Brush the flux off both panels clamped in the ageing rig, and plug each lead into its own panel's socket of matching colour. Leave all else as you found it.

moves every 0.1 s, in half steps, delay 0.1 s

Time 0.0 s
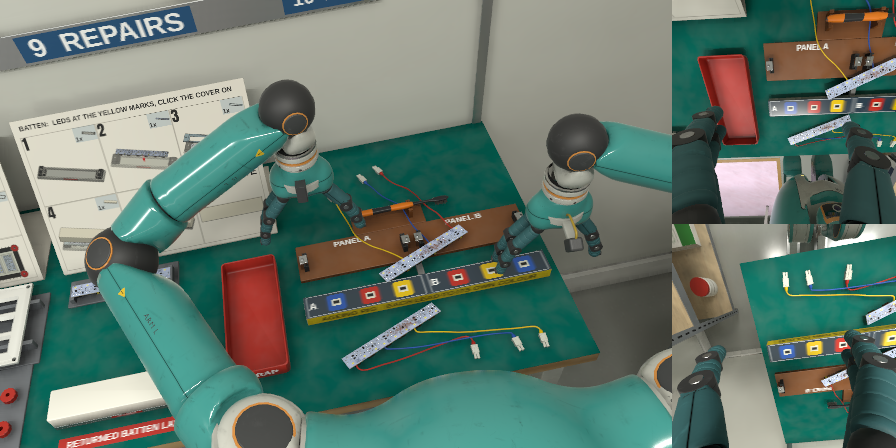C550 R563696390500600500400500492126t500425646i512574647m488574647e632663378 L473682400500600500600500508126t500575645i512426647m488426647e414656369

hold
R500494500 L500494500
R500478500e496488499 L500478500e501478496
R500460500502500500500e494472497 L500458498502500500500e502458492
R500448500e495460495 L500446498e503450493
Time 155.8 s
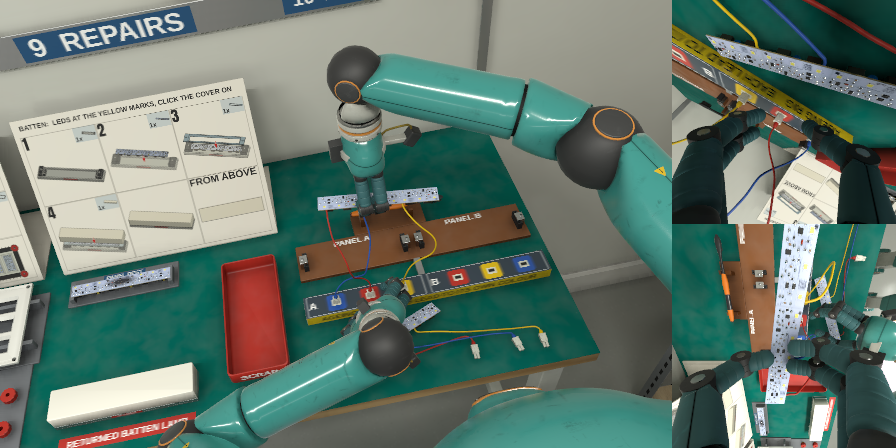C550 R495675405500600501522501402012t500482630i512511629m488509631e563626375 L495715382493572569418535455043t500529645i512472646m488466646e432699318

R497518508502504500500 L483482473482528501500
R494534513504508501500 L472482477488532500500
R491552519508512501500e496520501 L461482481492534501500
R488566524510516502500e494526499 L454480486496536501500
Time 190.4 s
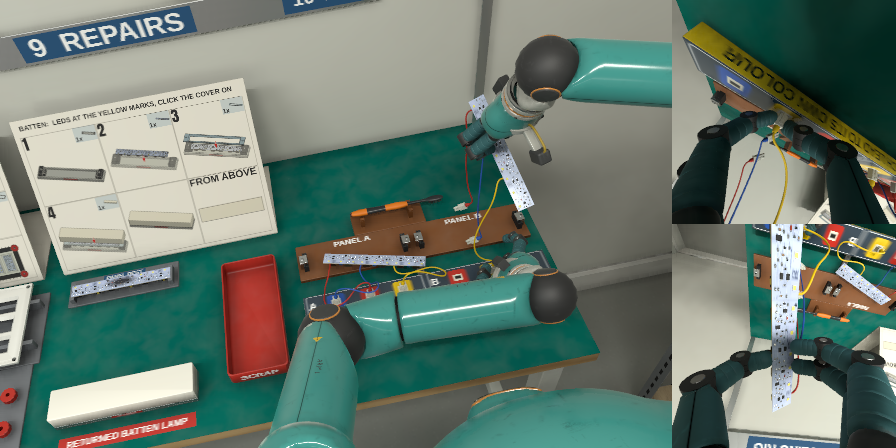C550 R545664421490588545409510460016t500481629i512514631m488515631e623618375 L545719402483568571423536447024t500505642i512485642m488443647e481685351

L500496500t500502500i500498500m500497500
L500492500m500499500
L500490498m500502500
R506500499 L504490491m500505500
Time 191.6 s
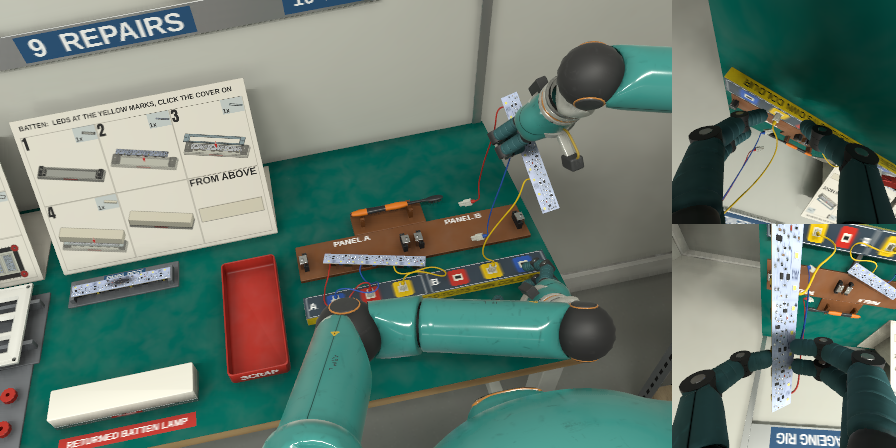C550 R556662419489585551406508466016t500481629i512514631m488515631e634618370 L551713385483567572419531451045t500527645i512474646m488456646e487683352

R534500469507506505500 L518496493497524528500m500507500
R527502464508506503500 L518498493497524528500i500499500m500507500
R523500459506506503500e529494477 L519496497499522526500m500507500
R518504456505506505500e525492476 L519498497499522526500m500508500
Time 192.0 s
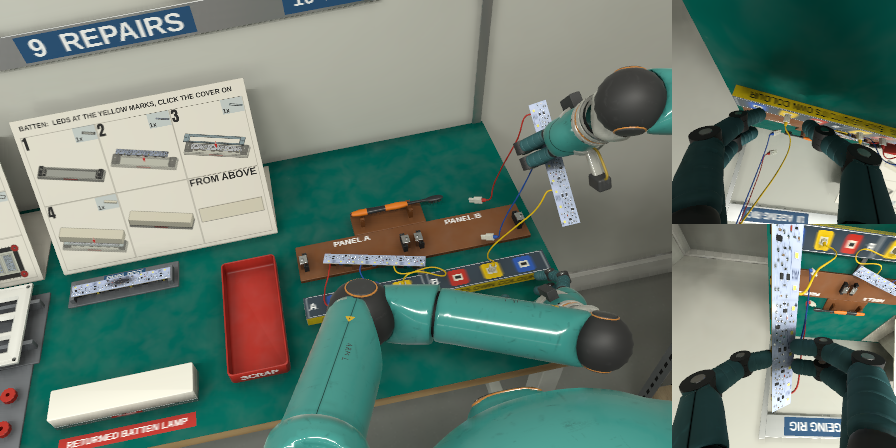C550 R563662411488582556405506471016t500481629i512514631m488515631e643618364 L555712383482564574407512467044t500529645i512472647m488464647e492676355

R512508455505506505500e520494481 L521498498499524526500m500507500
R510510457504504503500 L519498497499524528500
R507506463504502503500 L519496497499524528500
R503506470502502502500 L521496498499524526500
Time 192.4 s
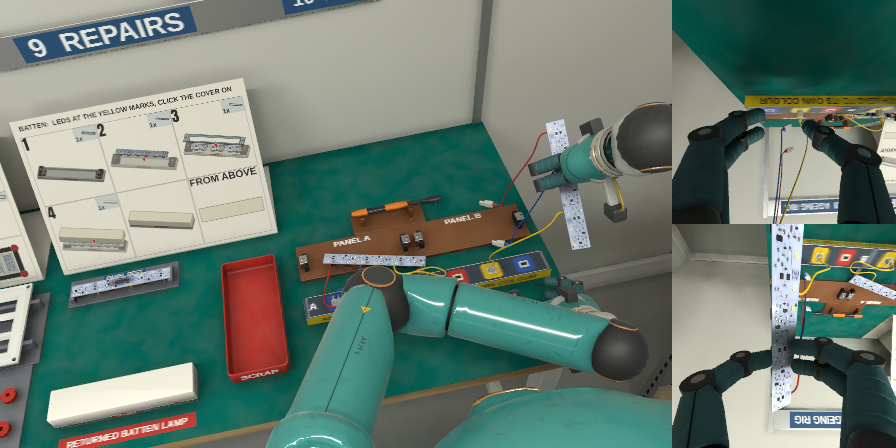C550 R566664402488579560403504474016t500481629i512514631m488515631e648617360 L559711383482560578402492484041t500529645i512471647m488471647e497671356

R502508476 L521498498499524526500
R501508484500502500500 L521496498499522526500
R502506490 L519496497499522526500
R501502494 L514498499498518520500
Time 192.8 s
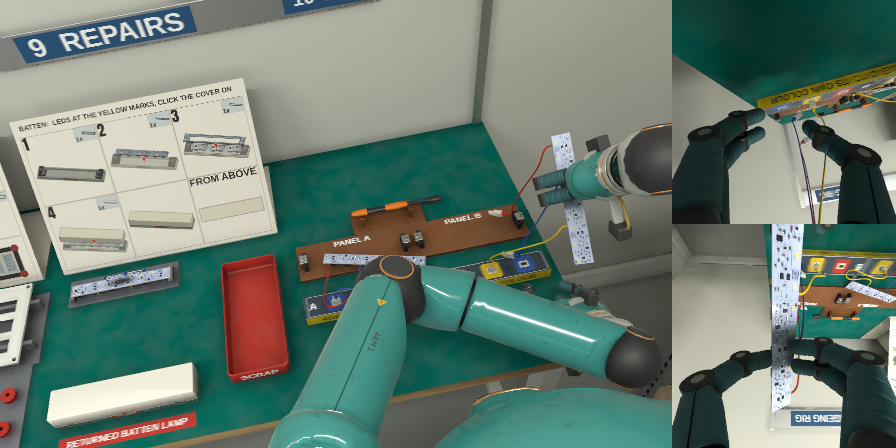C550 R567665397488578561403504476016t500481629i512514631m488515631e649617359 L564711382484557580404471502040t500529645i512471647m488471647e502665357

L510500500500512514500
hold
L502500498500502502500
hold
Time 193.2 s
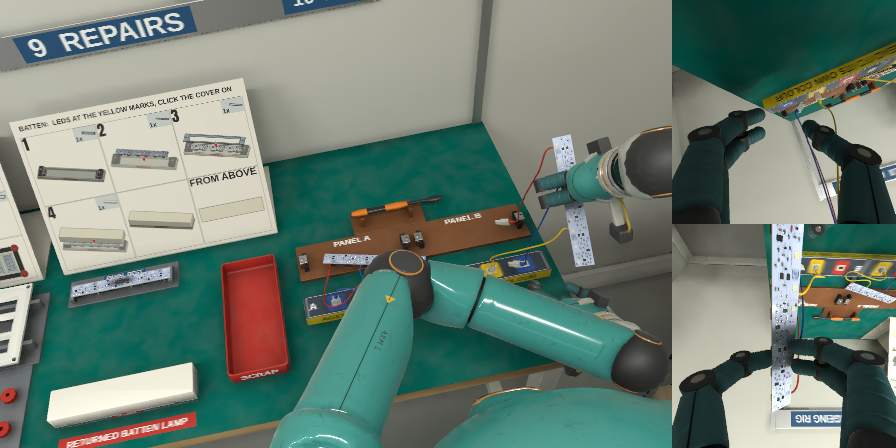C550 R567665397488578561403504476016t500481629i512514631m488515631e649617359 L566710382485556582408463509040t500529645i512471647m488471647e505663357

L500500500
hold
hold
hold
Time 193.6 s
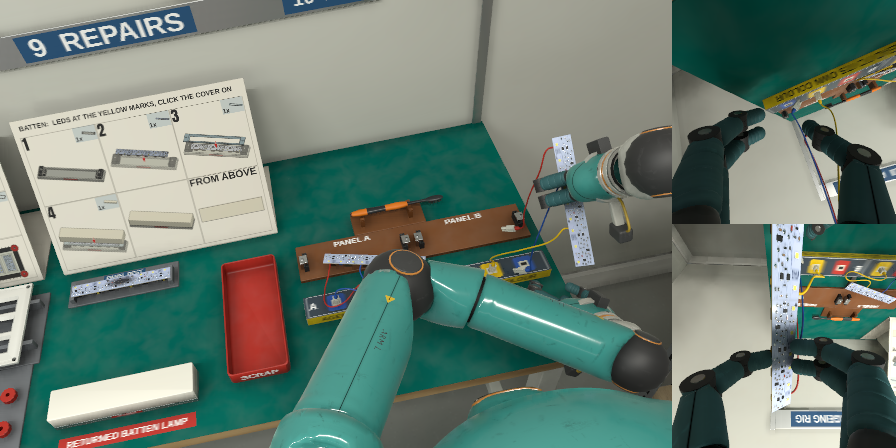C550 R567665397488578561403504476016t500481629i512514631m488515631e649617359 L566710382485556581408463509040t500529645i512471647m488471647e505663357

hold
hold
hold
hold
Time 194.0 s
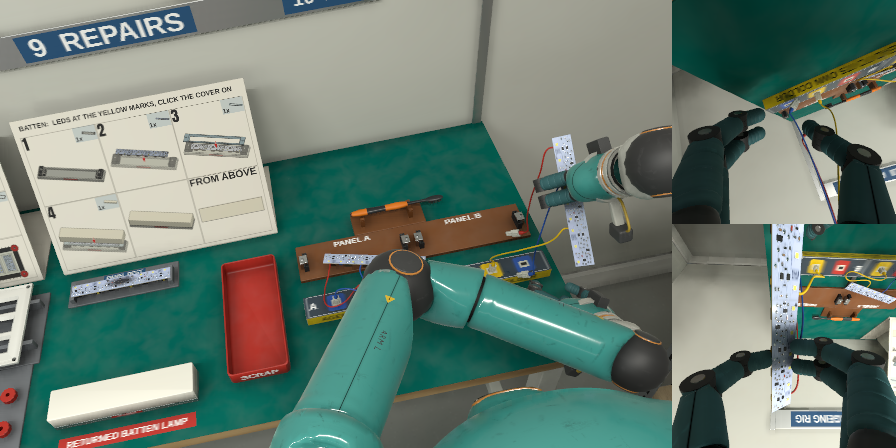C550 R567665397488578561403504476016t500481629i512514631m488515631e649617359 L566710382485556581408463509040t500529645i512471647m488471647e505663357

hold
hold
hold
hold
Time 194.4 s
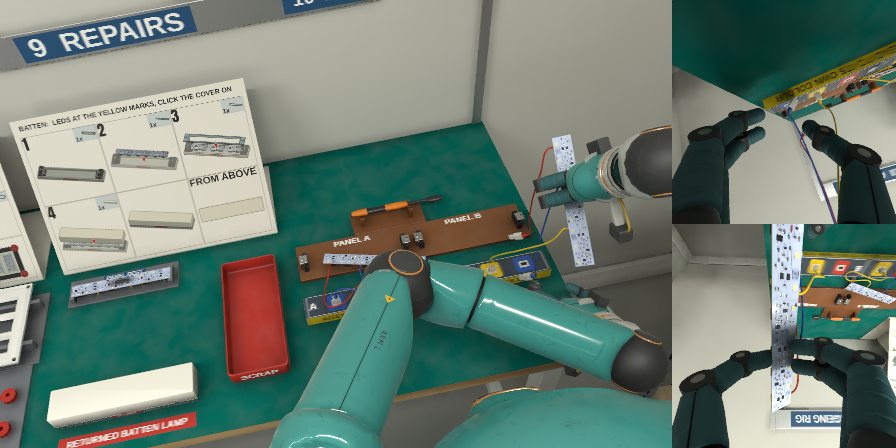C550 R567665397488578561403504476016t500481629i512514631m488515631e649617359 L566710382485556581408463509040t500529645i512471647m488471647e505663357

hold
hold
hold
hold
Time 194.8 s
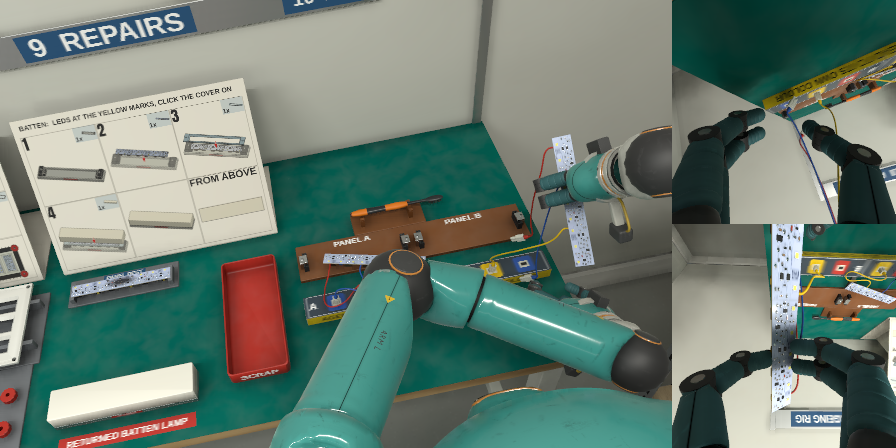C550 R567665397488579561403504476016t500481629i512514631m488515631e649617359 L566710382485556581408463509040t500529645i512471647m488471647e505663357

hold
hold
hold
hold
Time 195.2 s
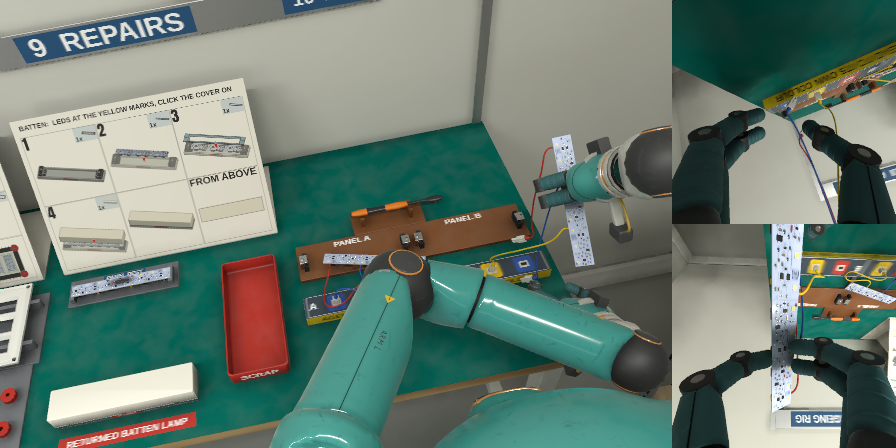C550 R567665397488579561403504476016t500481629i512514631m488515631e649617359 L566710382485556581408463509040t500529645i512471647m488471647e505663357

hold
hold
hold
hold
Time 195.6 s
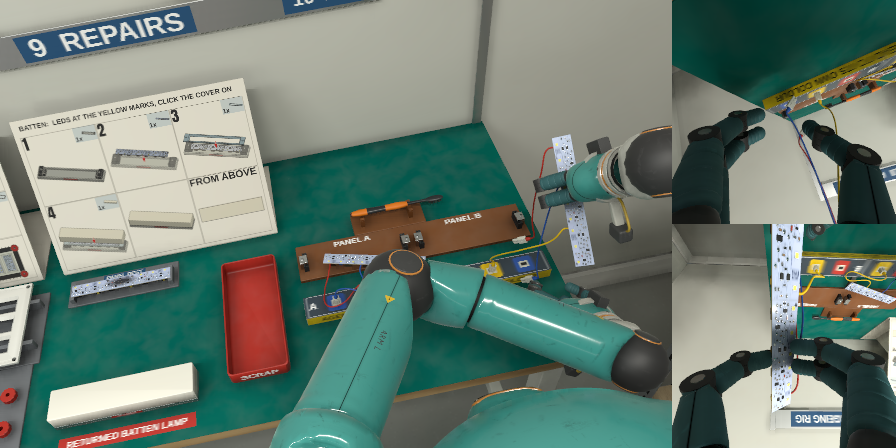C550 R567665397488579561403504476016t500481629i512514631m488515631e649617359 L566710382485556581408463509040t500529645i512471647m488471647e505663357

hold
hold
L498500502
L494506513496506499500
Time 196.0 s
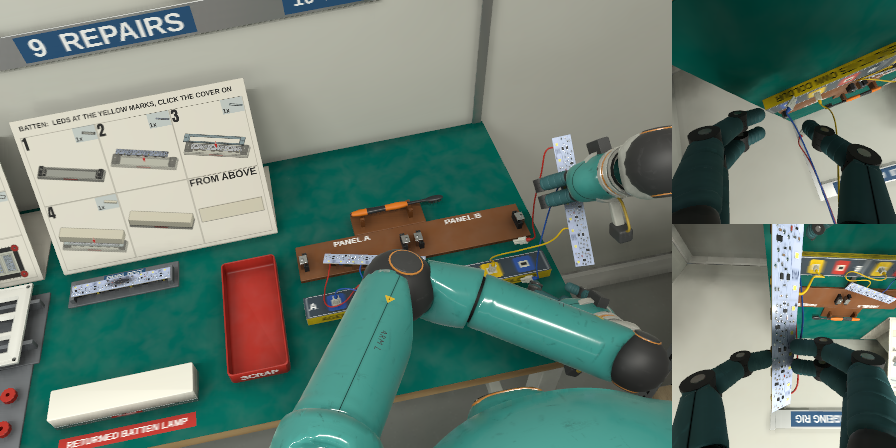C550 R567665397488579561403504476016t500481629i512514631m488515631e649617359 L566710382485556581408463509040t500529645i512471647m488471647e505663357

L487512526494510499500
L484516534494510499500
L485518536496508499500
L490518533
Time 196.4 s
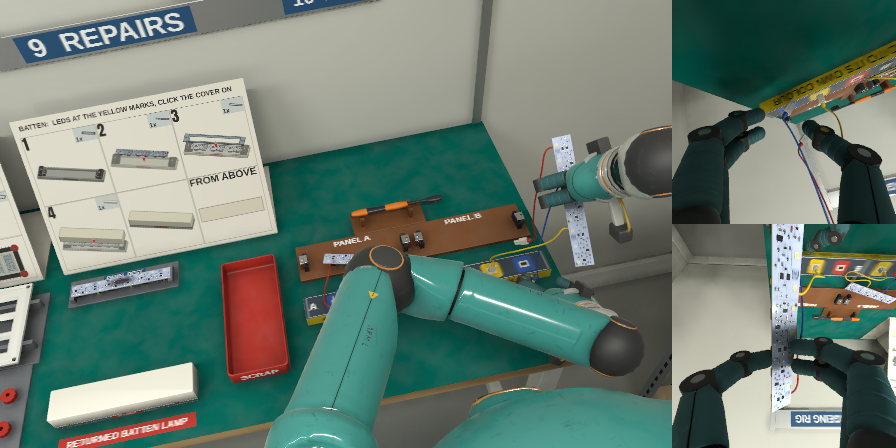C550 R567665397488579561403504476016t500481629i512514631m488515631e649617359 L563713388491559580408464516040t500529645i512471647m488471647e499662358

L495518528
L496512520
L498508514
hold
